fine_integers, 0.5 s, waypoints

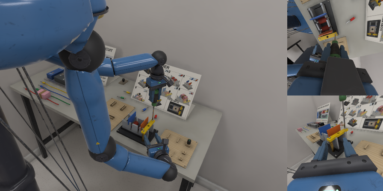R 410 -280 88, 67 74 -9, 74 -67 0, 50. L 532 -222 242, 0 0 -100, 88 -48 0, 30. Base. Camera -264 -582 855, 73 39 -57, 50 -86 5
40988,-28029,8831,-18118,-8004,-16628,4958,53190,-22240,24210,-26987,-16080,17,3019,0,0,0

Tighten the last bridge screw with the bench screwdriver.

40996,-27959,8857,-18119,-8006,-16629,4958,53190,-22240,23610,-26802,-16397,17,2061,-21,29,-5
